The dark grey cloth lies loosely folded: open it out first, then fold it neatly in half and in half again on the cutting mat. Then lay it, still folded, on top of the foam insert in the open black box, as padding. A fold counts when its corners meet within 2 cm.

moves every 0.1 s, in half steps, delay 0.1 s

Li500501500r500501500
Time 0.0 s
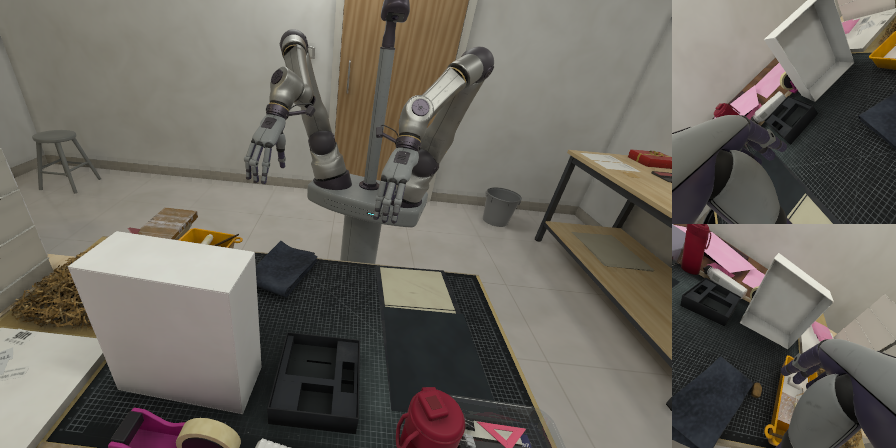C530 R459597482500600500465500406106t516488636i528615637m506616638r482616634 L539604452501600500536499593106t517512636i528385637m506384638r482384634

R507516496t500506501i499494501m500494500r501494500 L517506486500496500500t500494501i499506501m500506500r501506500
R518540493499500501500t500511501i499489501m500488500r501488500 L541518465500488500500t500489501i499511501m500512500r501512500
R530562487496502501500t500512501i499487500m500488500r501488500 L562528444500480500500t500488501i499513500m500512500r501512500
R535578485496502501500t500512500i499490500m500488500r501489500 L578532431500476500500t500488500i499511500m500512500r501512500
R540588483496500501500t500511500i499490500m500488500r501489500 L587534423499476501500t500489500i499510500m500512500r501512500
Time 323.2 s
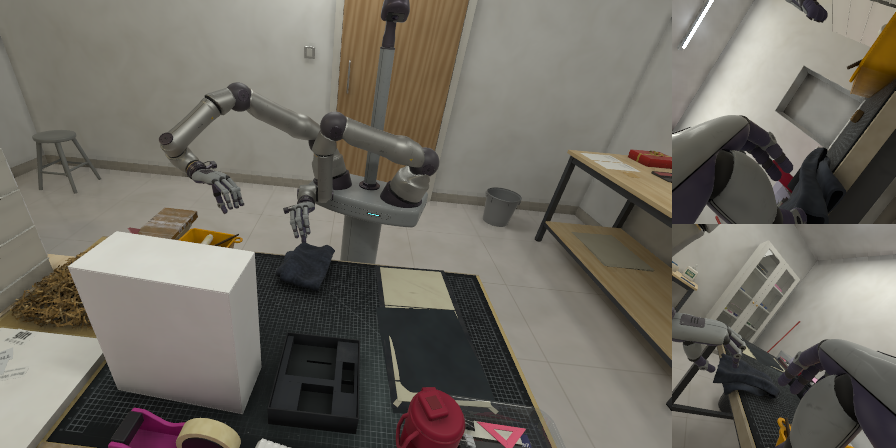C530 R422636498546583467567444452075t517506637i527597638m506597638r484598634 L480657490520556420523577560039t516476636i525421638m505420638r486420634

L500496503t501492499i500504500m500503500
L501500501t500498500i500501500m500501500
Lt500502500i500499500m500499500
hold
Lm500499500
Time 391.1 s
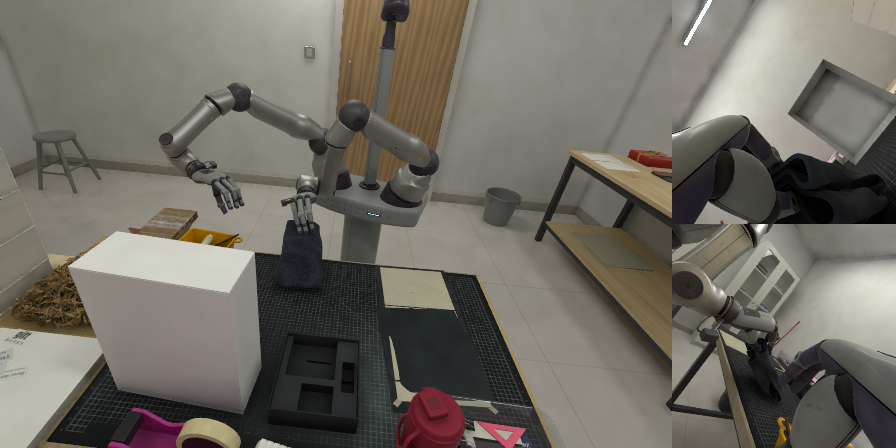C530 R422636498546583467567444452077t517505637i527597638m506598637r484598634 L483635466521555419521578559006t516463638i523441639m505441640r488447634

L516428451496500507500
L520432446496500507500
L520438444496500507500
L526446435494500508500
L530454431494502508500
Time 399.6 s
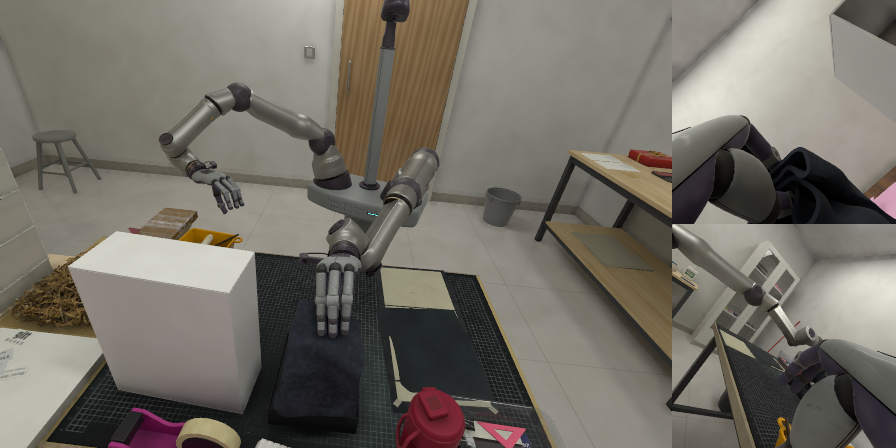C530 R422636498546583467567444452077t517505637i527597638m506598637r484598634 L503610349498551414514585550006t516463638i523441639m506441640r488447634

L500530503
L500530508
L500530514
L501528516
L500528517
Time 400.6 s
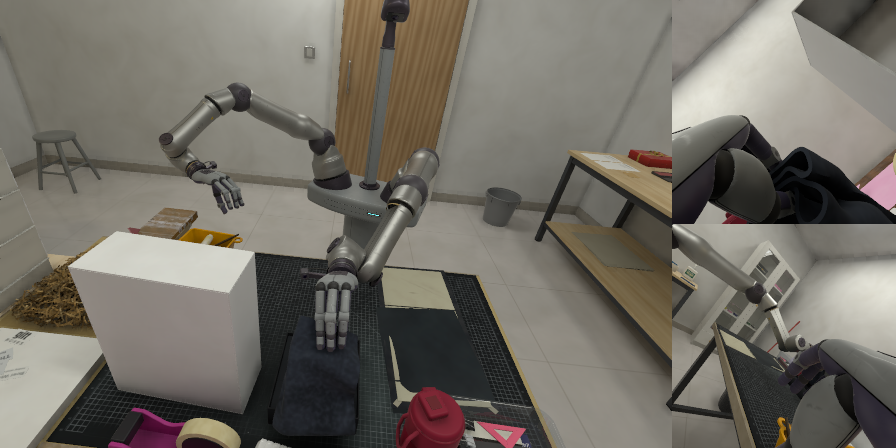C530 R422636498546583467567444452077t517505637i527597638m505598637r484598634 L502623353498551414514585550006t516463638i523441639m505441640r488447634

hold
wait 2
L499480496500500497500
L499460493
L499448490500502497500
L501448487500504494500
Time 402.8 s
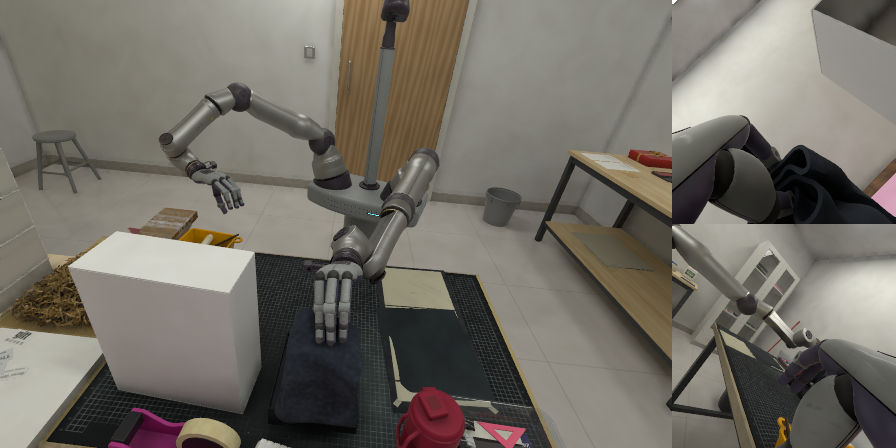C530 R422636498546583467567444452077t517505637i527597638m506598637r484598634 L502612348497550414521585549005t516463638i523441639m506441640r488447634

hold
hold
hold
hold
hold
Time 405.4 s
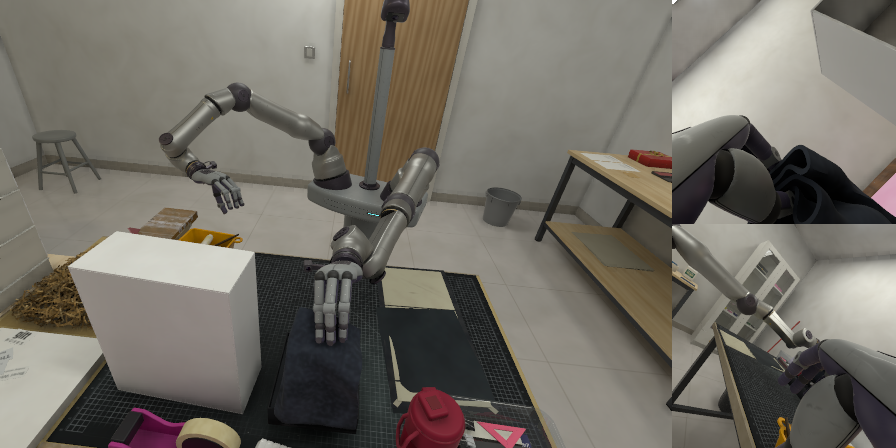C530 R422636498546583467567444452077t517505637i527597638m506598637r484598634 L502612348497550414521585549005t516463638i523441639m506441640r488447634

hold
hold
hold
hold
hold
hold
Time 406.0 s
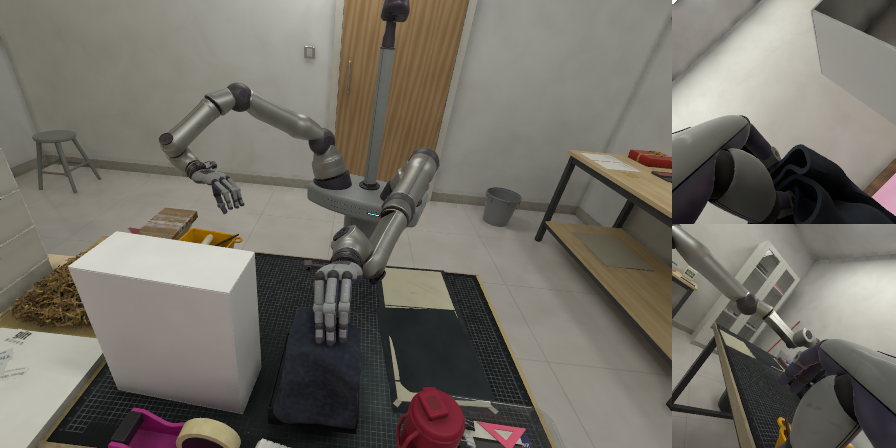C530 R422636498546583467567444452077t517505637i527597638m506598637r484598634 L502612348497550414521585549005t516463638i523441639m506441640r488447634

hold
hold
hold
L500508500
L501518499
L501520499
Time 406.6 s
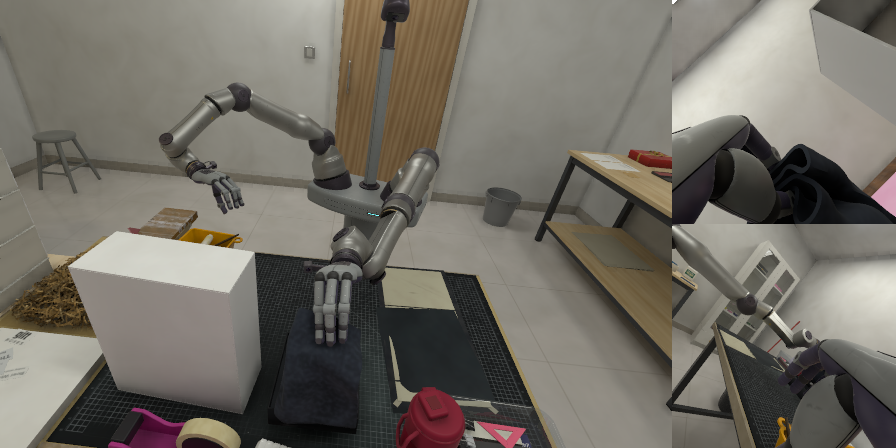C530 R422636498546583467567444452077t517505637i527597638m505598637r484598634 L502614348497550414521585549005t516463638i523441639m505441640r488447634

L500514500
L499510501
hold
hold
hold
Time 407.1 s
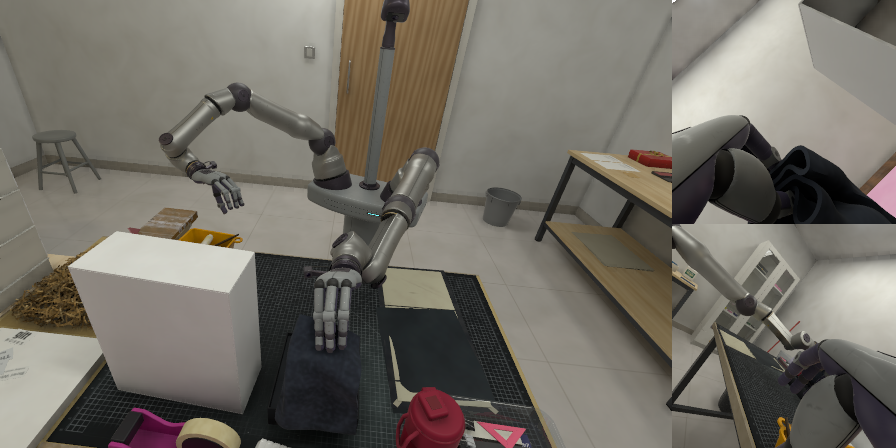C530 R422636498546583467567444452077t517505637i527597638m506598637r484598634 L502616348497550414521585549005t516463638i523441639m506441640r488447634

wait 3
L501506499
L500512500
L501512501
L500510503
L501508501
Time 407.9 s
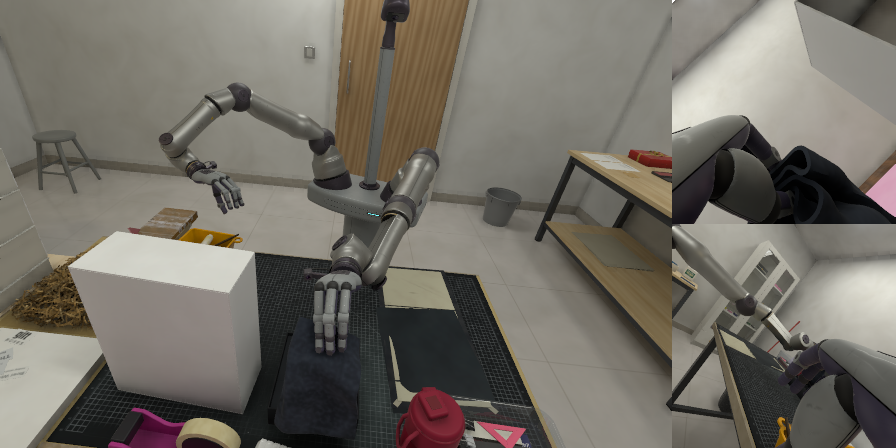C530 R422636498546583467567444452077t517505637i527597638m505598637r484598634 L502618348497550414521585549005t516463638i523441639m505441640r488447634

hold
hold
hold
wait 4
L499502499501498501500
L499504499501496501500
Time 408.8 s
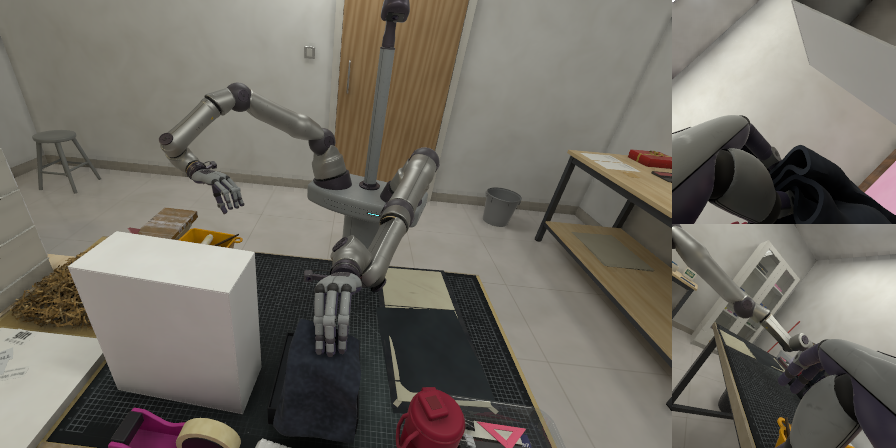C530 R422636498546583467567444452077t517505637i527597638m505598637r484598634 L502620348497551414520585549005t516463638i523441639m505441640r488447634

L499504501501496501500
L499508504503494503500
L501508507503494503500
L500506508
L500504506
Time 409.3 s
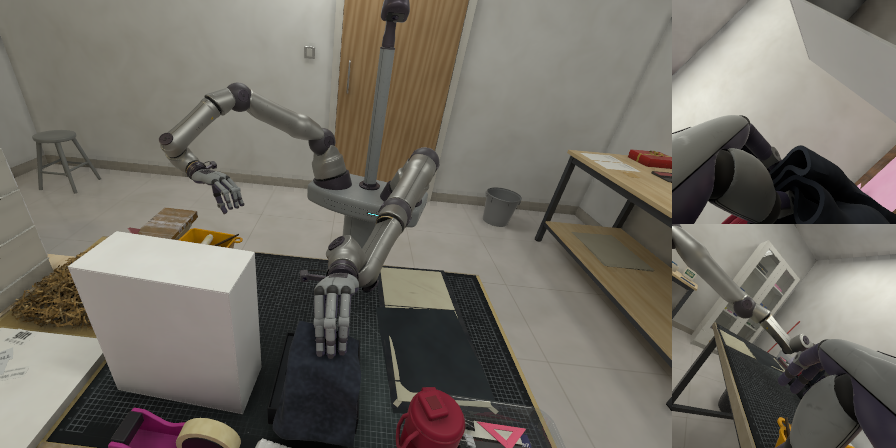C530 R422636498546583467567444452077t517505637i527597638m505598637r484598634 L503622349499553415517584552006t516463638i523441639m506441640r488447634

L501498501500498500500
hold
hold
hold
hold
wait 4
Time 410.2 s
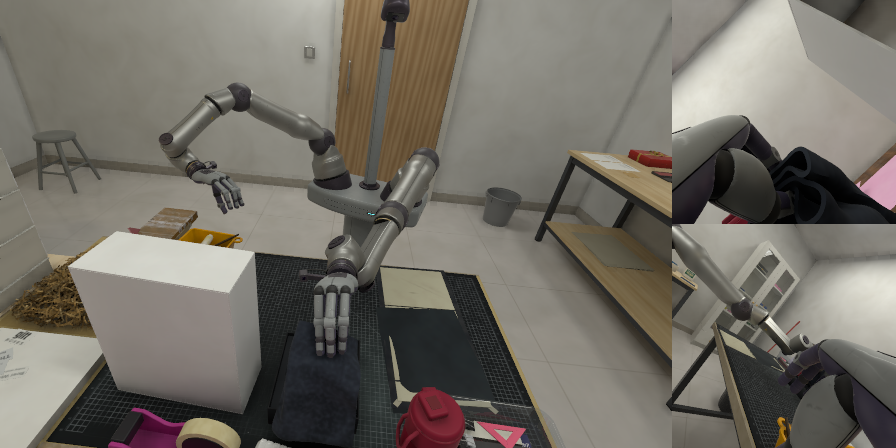C530 R422636498546583467567444452077t517505637i527597638m506598637r484598634 L503621349500553415516584552006t516463638i523441639m505441640r488447634

hold
L501502499
L500506497500498500500
L500510497501496499500
L499512499
L499512501501498499500
L501512507
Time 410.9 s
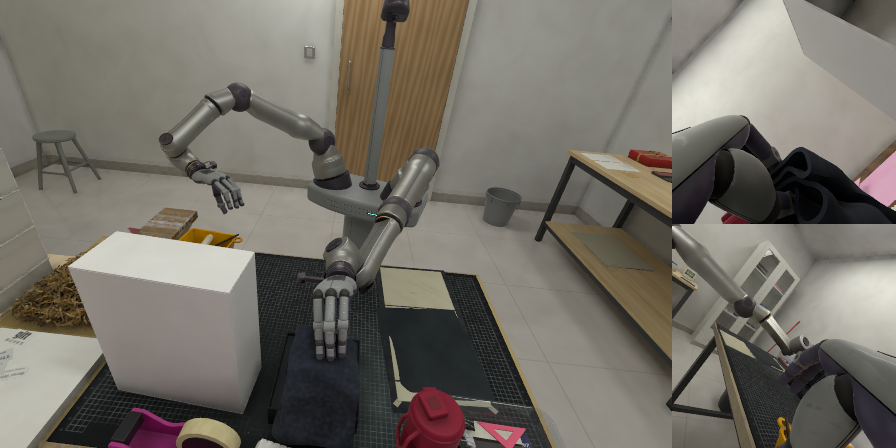C530 R422636498546583467567444452077t517505637i527597638m505598637r484598634 L503623349502553415516584553006t516463638i523441639m506441640r488447634

L500510511
L499508516
L500502517497500500500
L500504514
hold
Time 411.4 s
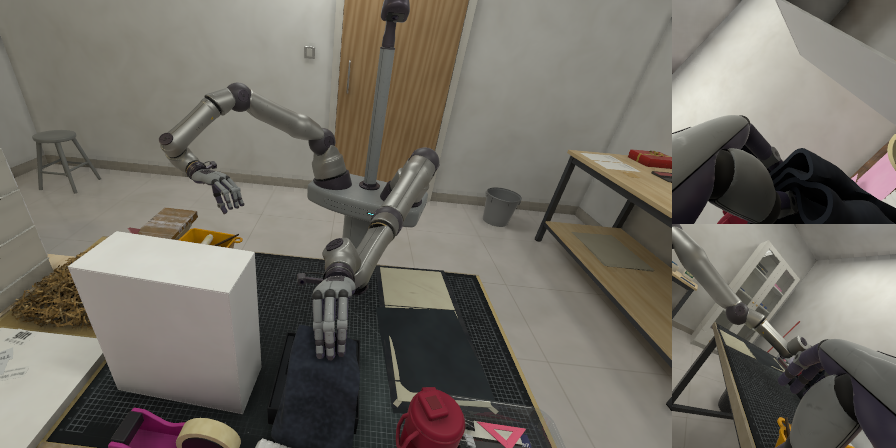C530 R422636498546583467567444452077t517505637i527597638m505598637r484598634 L503626352503553415516583553006t516463638i523441639m506441640r488447634

L503500508
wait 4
L503500511
L501502516
L501506527501500501500
L501510541
L503514557501498499500
L503516571501496499500
L505514568
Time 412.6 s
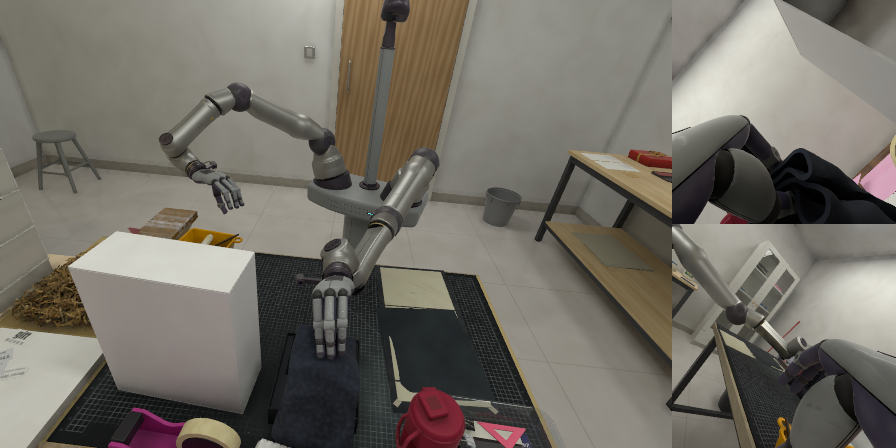C530 R422636498546583467567444452077t517505637i527597638m506598637r484598634 L502626353506552415514584553006t516463638i523441639m506441640r488447634

L515508564
hold
L511510565
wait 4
L510498533503508500500
L508486503501510501500
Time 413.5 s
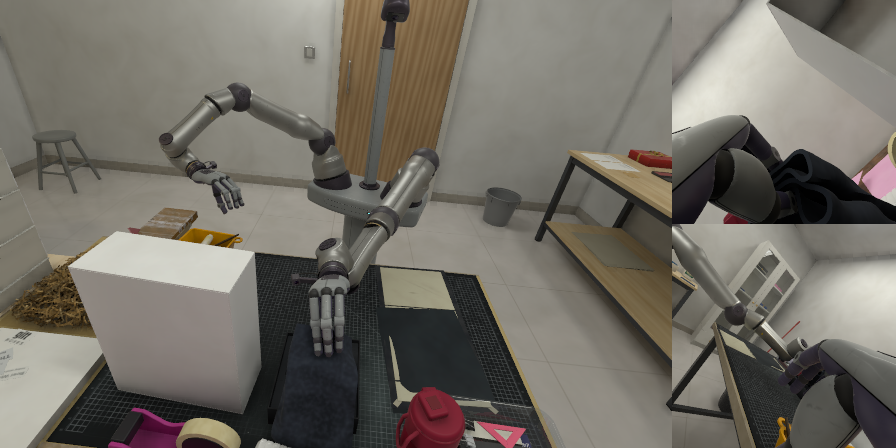C530 R422636498546583467567444452077t517505637i527597638m505598637r484598634 L502627354507552415514584553006t516463638i523441639m506441640r488447634

L509476483501514501500
L510474473500514503500
L506486477
L501490487
hold
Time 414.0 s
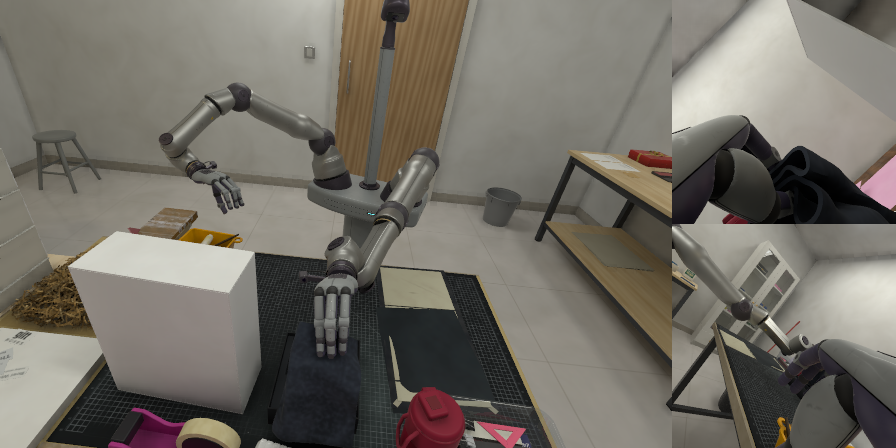C530 R422636498546583467567444452077t517505637i527597638m505598637r484598634 L503622349501552415516584552006t516463638i523441639m505441640r488447634

hold
hold
hold
hold
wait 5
L499500499503502500500
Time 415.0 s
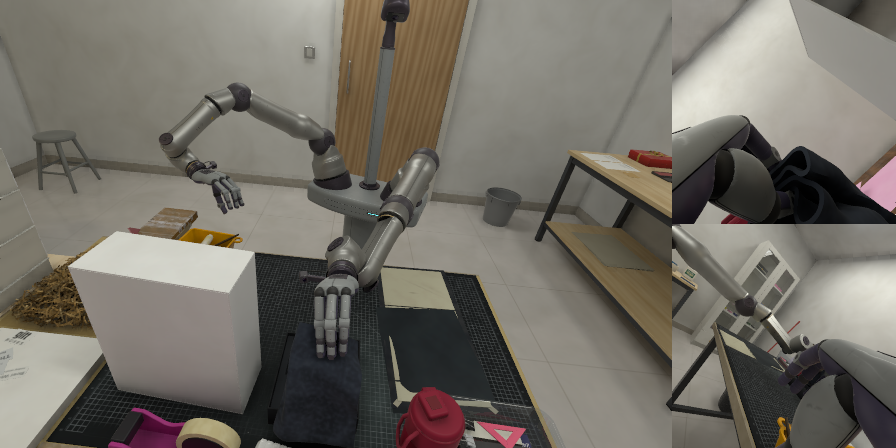C530 R422636498546583467567444452077t517505637i527597638m506598637r484598634 L503621348500552415516584552006t516463638i523441639m505441640r488447634

L499504501514500497500
L500508506524500496500
L500512517518500496500
L503516523
L500510517
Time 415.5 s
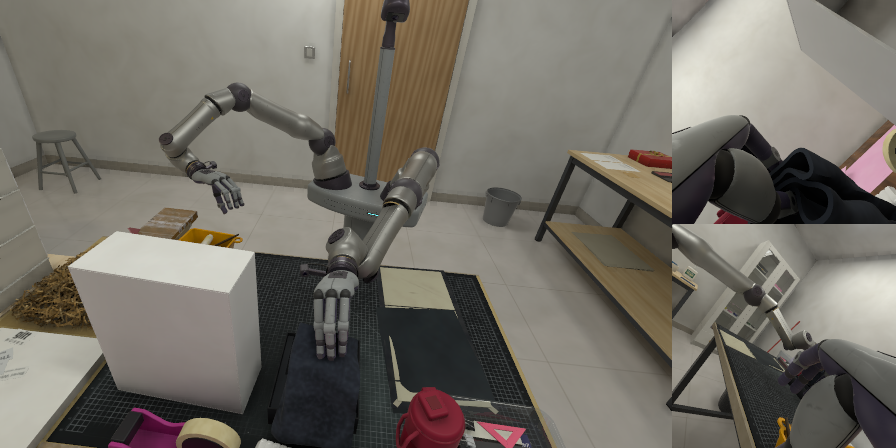C530 R422636498546583467567444452077t517505637i527597638m505598637r484598634 L503624351501562422518577562005t516463638i523441639m506441640r488447634

hold
hold
L500500500
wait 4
L500512514497498500500
L500524528492494500500
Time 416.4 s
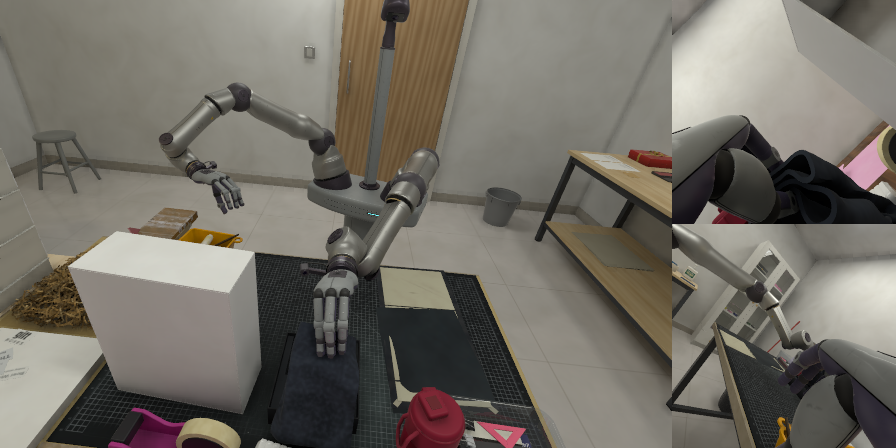C530 R422636498546583467567444452077t517505637i527597638m506598637r484598634 L503625352502563422518576562005t516463638i523441639m506441640r488447634

L498528533489492500500
L498528533489492500500
L500526534492494500500
L501526533493496499500
L500524531496496499500
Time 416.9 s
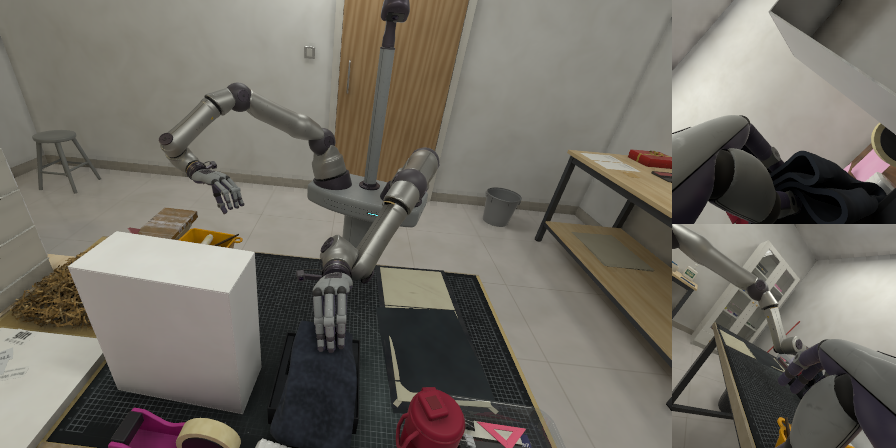C530 R422636498546583467567444452077t517505637i527597638m506598637r484598634 L503632361506555417515582556005t516463638i523441639m506441640r488447634

L500522525499496499500
L500512514499498499500
hold
L500502500
hold
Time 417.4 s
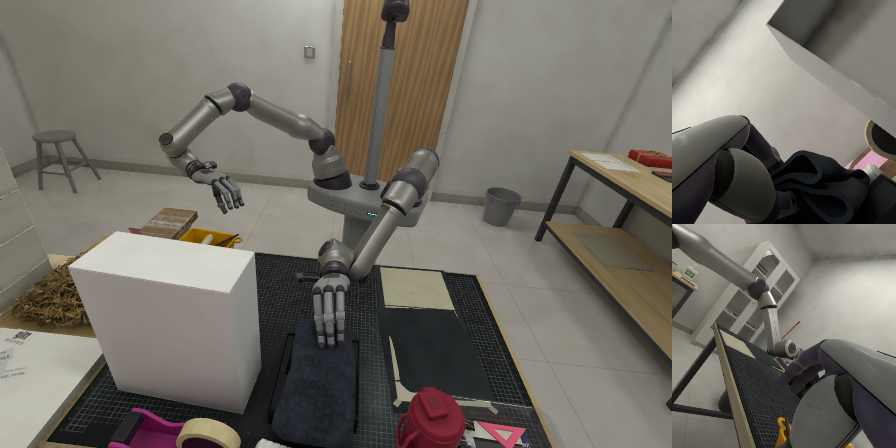C530 R422636498546583467567444452077t517505637i527597638m505598637r484598634 L503636366508553415514583553005t516463638i523441639m506441640r488447634

hold
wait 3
L501510513500498500500
L500520525499498499500
L500522528
L501522527500498497500
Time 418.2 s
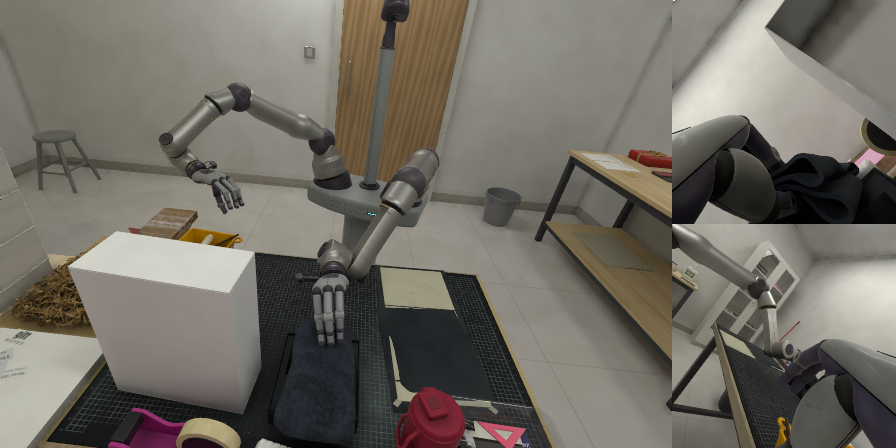C530 R422636498546583467567444452077t517505637i527597638m505598637r484598634 L503639370509552415515583553005t516463638i523441639m506441640r488447634

L501524524
L500524523500498497500
L501522518
L501518516500498497500
L500510508
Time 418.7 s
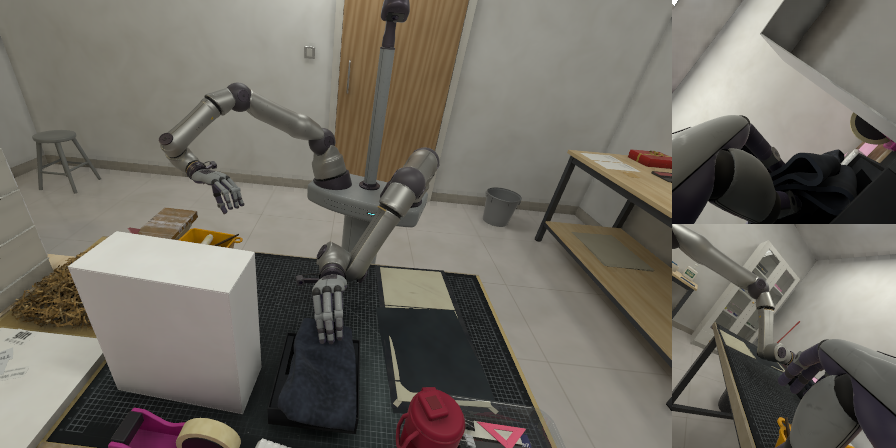C530 R422636498546583467567444452077t517505637i527597638m506598637r484598634 L503645376511552416516583553005t516463638i523441639m505441640r488447634

hold
L500500500
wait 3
L499490501
L497482506500498503500
L494482508
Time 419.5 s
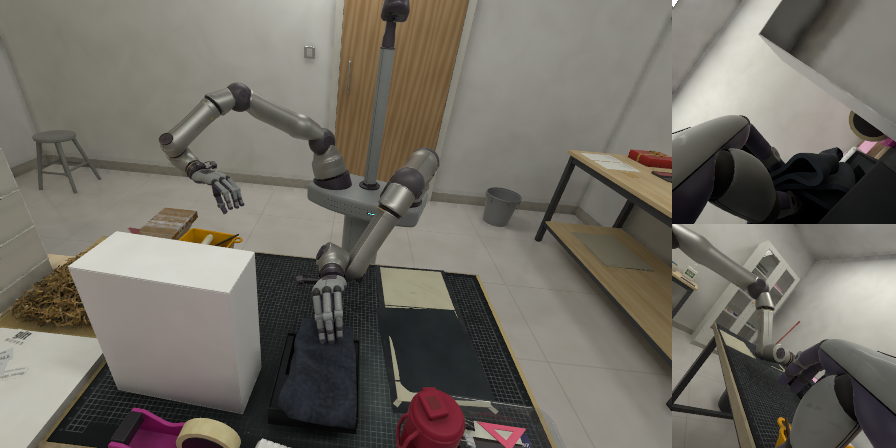C530 R422636498546583467567444452077t517505637i527597638m506598637r484598634 L503645377512552416516583554005t516463638i523441639m506441640r488447634

L494488511
L497496514
L500504514501500501500
L507510507
L511514503
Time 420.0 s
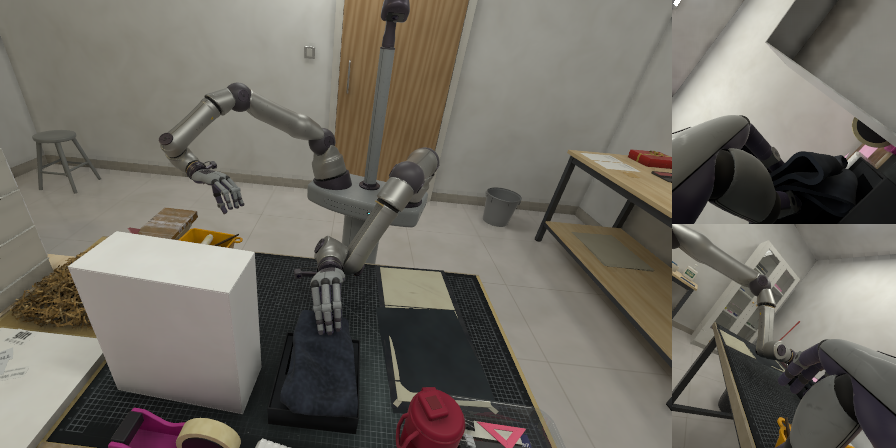C530 R422636498546583467567444452077t517505637i527597638m505598637r484598634 L502643380512553416514583554005t516463638i523441639m506441640r488447634

L510516499499500499500
L503516500
L494514500500502497500
L489512500
L493506499
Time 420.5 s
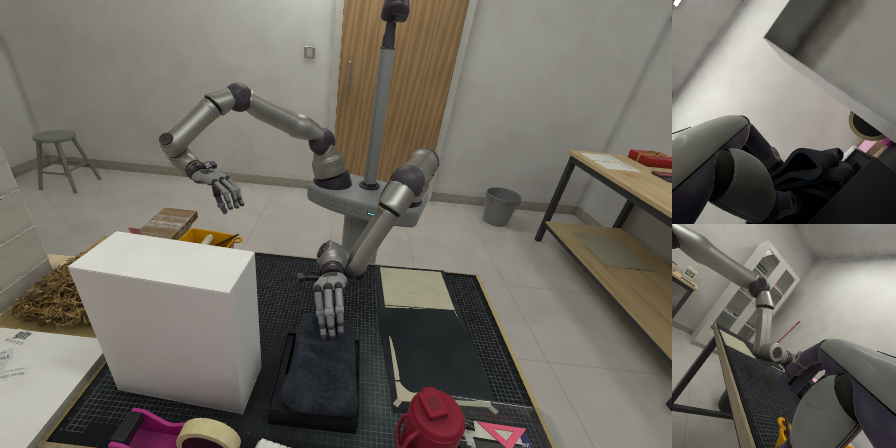C530 R422636498546583467567444452077t517505637i527597638m506598637r484598634 L504646380512552416515583554005t516463638i523441639m505441640r488447634

L496502499
hold
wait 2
Lt503475491i499515494m500509495r500499500
L500500497t502486495i500504498m500500497r499491501
L500500494t501506498i501486500m500488499r498477501
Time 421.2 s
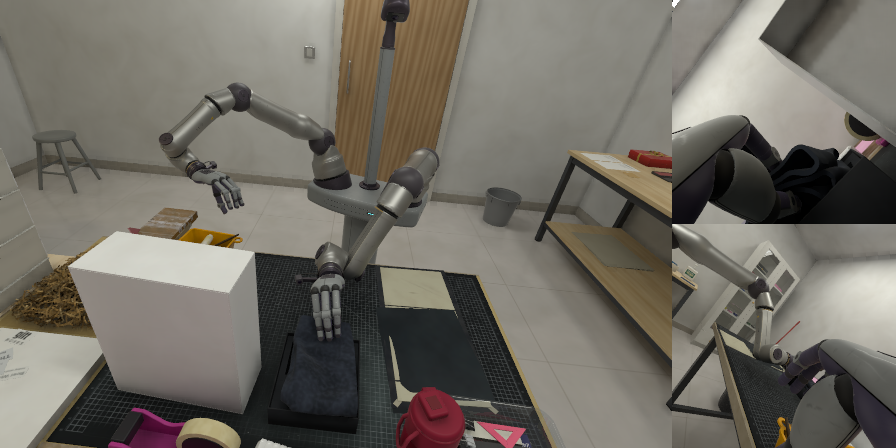C530 R422636498546583467567444452077t517505637i527597638m505598637r484598634 L503647380512552416516583554005t516463638i523441639m506441640r488447634

L500502494t500518499i502476499m500478499r498474500
L501500496t500521499i502477498m500481498
L500496497m500485499r499491499
L499496496i500496499m500494499r499494499
L497498497t500507500
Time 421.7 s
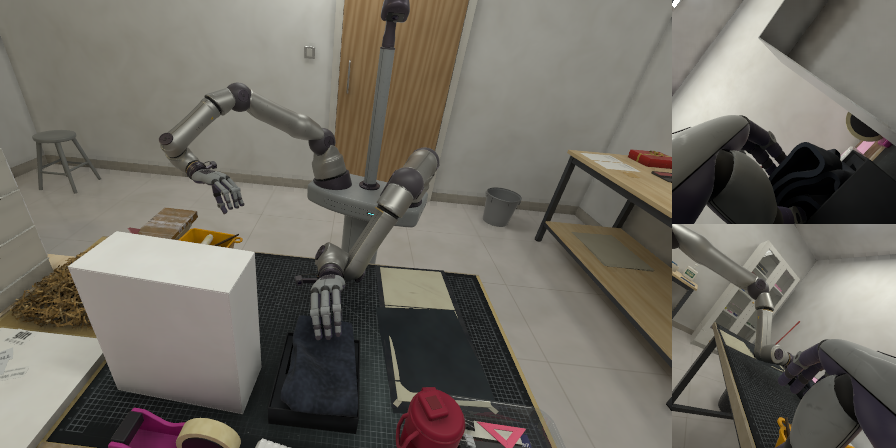C530 R422636498546583467567444452077t517505637i527597638m506598637r484598634 L503647378512552415516583553044t517478636i525416638m505418638r486419634

L499498499t500507500
L500498497r500499500
L499498496t500506501
L499496496
L500496497t501503501
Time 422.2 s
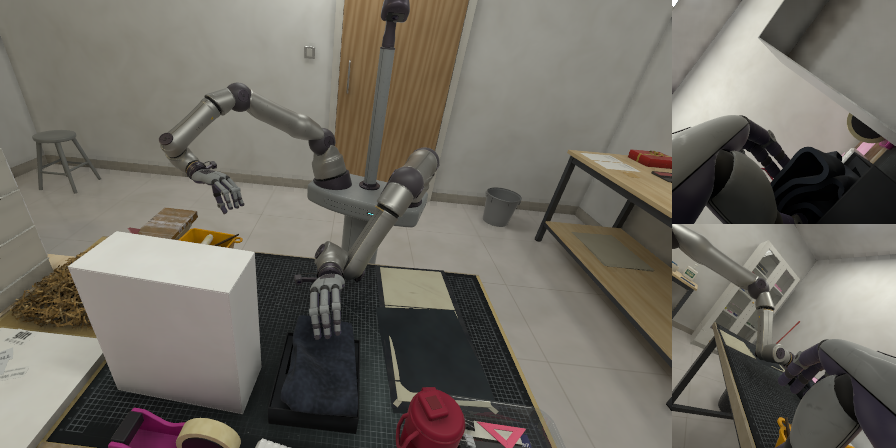C530 R422636498546583467567444452077t517505637i527597638m505598637r484598634 L502645377512552416516583554051t516483636i526416638m506415637r485415634

L500496497
L499494496t501499500
L497494497t500497500
L499496499t500496500
hold
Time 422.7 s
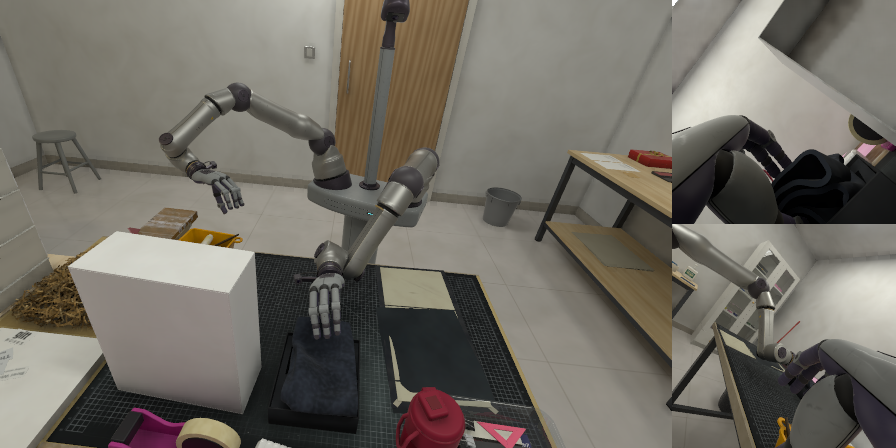C530 R422636498546583467567444452077t517505637i527597638m505598637r484598634 L502644377512552416516583554053t517485637i526416638m505415637r485415634

hold
hold
L501498510t499503499i500496500m500496500r500496500
L501494521t499508499i501491500m500491500r499491500
L503494531t500513500i501486501m500486501r499486500
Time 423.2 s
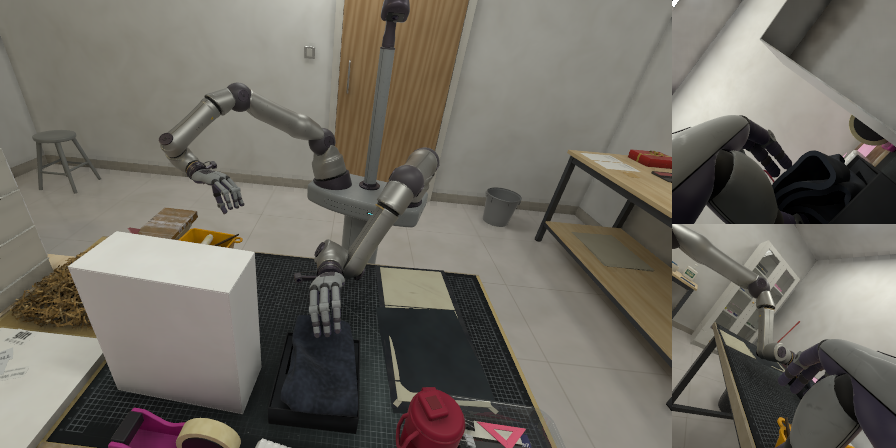C530 R422636498546583467567444452077t517505637i527597638m505598637r484598634 L502644378512552416516583554054t517484637i526414638m506413637r485413634

L503496540t500511500i501489500m500489500
L503496545
L501498550t500504500
L503490554
L504482555
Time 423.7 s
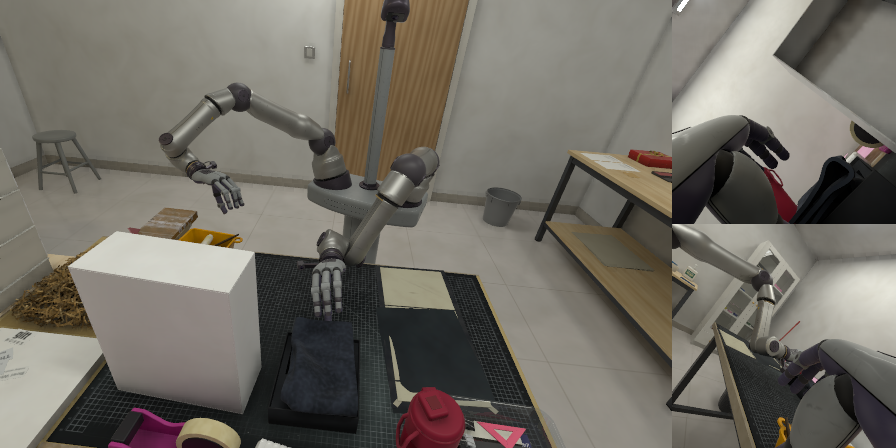C530 R422636498546583467567444452077t517505637i527597638m505598637r484598634 L503642390512552415516583553080t516497637i527401638m505400638r484400634

L505470554
L504460552
L505456545
L504458535
L503464525
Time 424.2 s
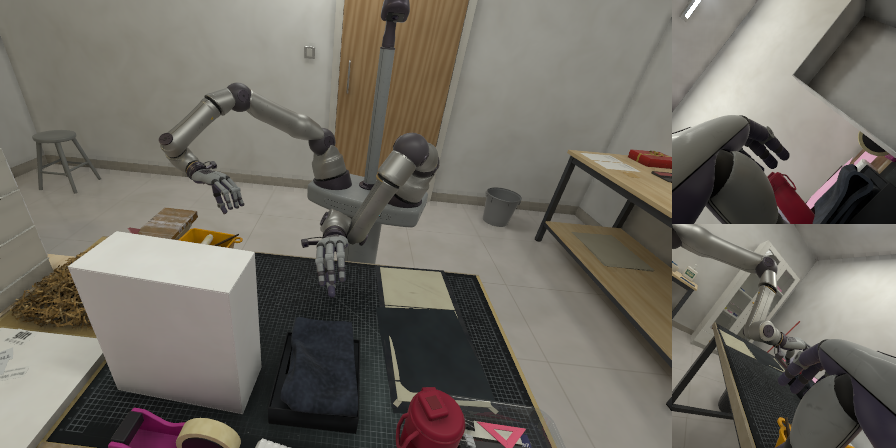C530 R422636498546583467567444452077t517505637i527597638m506598637r484598634 L504632404512552415516583553080t516497637i527401638m506400638r484400634

L500474514
L500486506
hold
hold
L500516497499492496500
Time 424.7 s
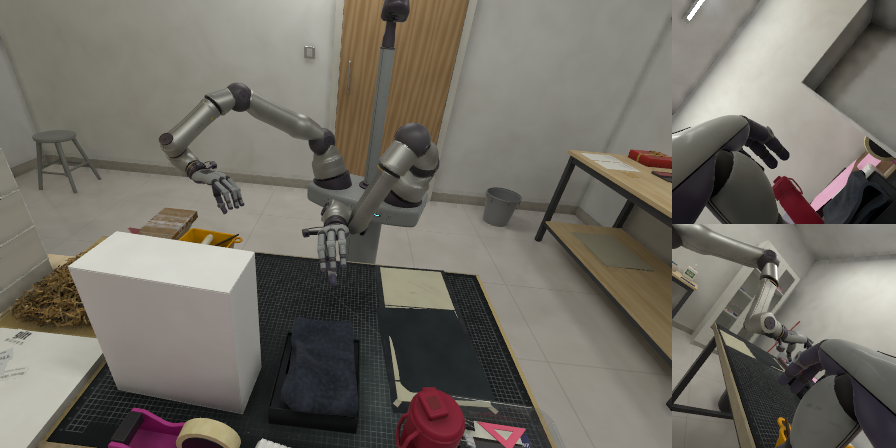C530 R422636498546583467567444452077t517505637i527597638m505598637r484598634 L504628407512552416516583554080t516497637i527401638m506400638r484400634

L500532497499482493500
L499542496499478490500
L500544494499478487500
L501544493500478489500
L500540494499478490500
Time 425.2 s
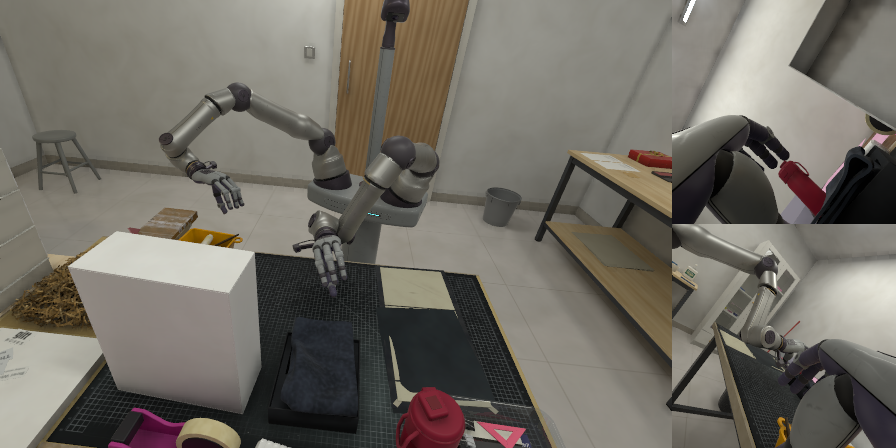C530 R422636498546583467567444452077t517505637i527597638m506598637r484598634 L505637406531550419513582555080t516497637i527401638m506400638r484400634

L499534496500482492500
L500528497501486493500
L501516499
L501504499499498499500
L501500499
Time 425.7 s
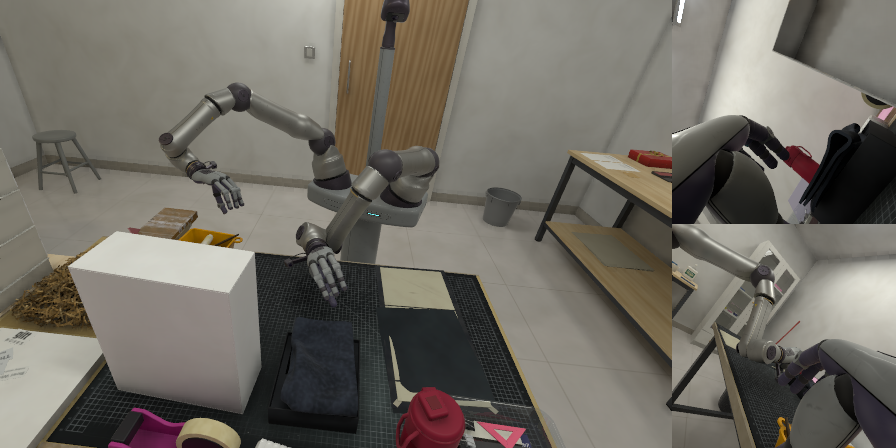C530 R422636498546583467567444452077t517505637i527597638m506598637r484598634 L506644405543548424511581557080t516497637i527401638m506400638r484400634

hold
L500496503
L501480516501502501500
L503462531501504504500
L501446544503506506500
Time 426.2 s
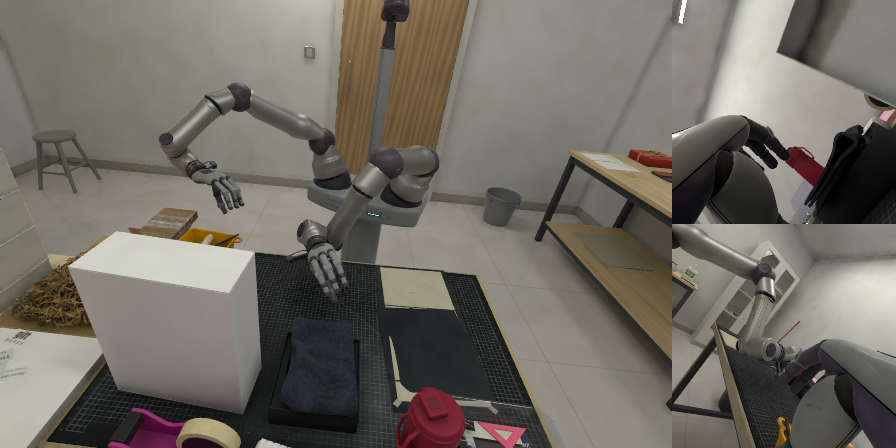C530 R422636498546583467567444452077t517505637i527597638m505598637r484598634 L506641407542548423511581557080t516497637i527401638m505400638r484400634

L503438551504506507500
L503434554506506509500
L504436552504506507500
L503442545503506506500
L503456537503504506500
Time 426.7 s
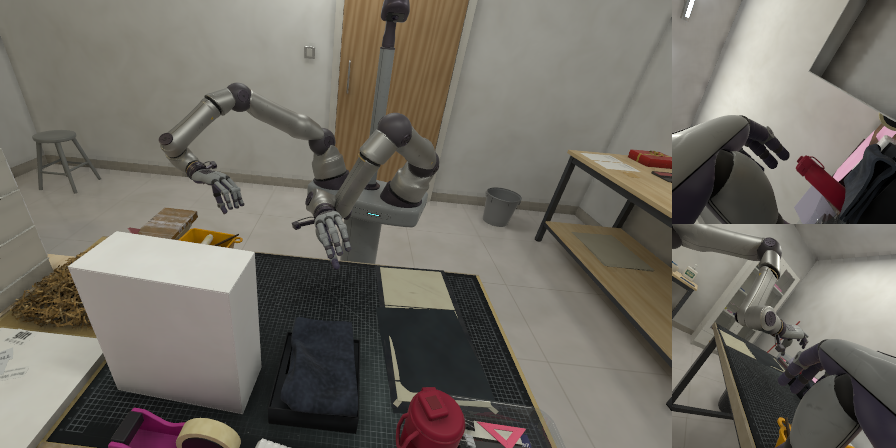C530 R422636498546583467567444452077t517505637i527597638m506598637r484598634 L506625421534553422509580559080t516497637i527401638m506400638r484400634

L501476521503502503500
L500492506
hold
hold
hold
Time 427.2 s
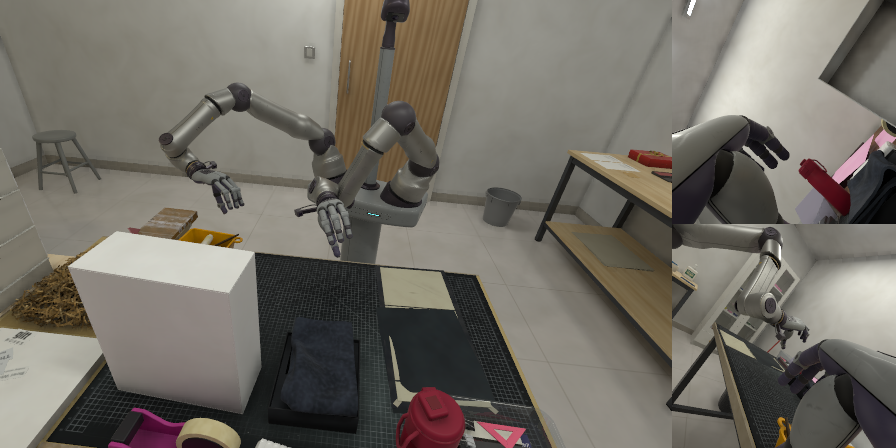C530 R422636498546583467567444452077t517505637i527597638m505598637r484598634 L506620424531555422509580560080t516497637i527401638m506400638r484400634

hold
hold
hold
hold
hold
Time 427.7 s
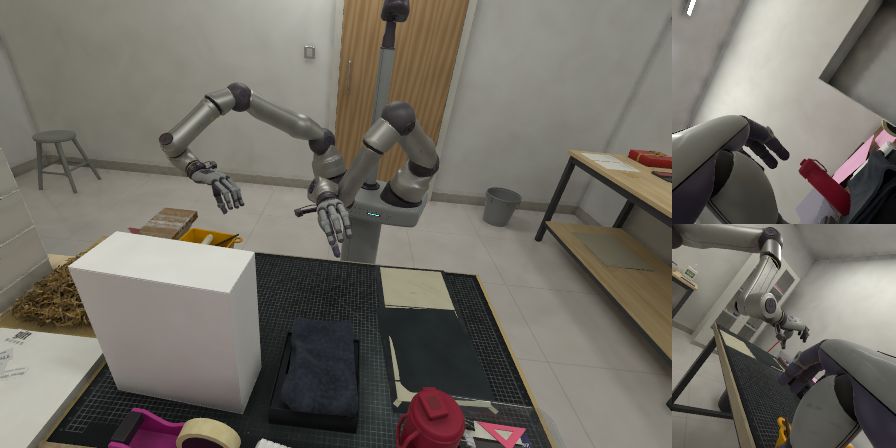C530 R422636498546583467567444452077t517505637i527597638m505598637r484598634 L506620424532555422509580560080t516497637i527401638m506400638r484400634

done
